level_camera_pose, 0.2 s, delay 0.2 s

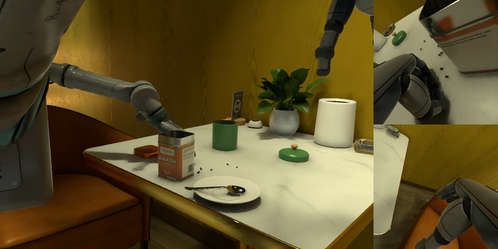R 233 11 445, 0 100 0, 95 0 30, 93, tips 15 -10 122, 21 103 119, 4 105 123, -13 105 119, -28 102 98. L -24 312 899, -3 100 -4, -100 -2 6, 0, tips 18 -33 104, 19 -62 104, 6 -36 86, -9 -32 78, -18 -32 70. Camera 1058, 0 21 98, 100 -2 0
R558503361500600500595500530093t500500500i500500500m500500500r500500500l500500500 L494578475497600496400498506000t500500500i500500500m500500500r500500500l500500500

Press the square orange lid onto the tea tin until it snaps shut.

L494578475497600496400498506002t500499500i499498501r500500499l501500501
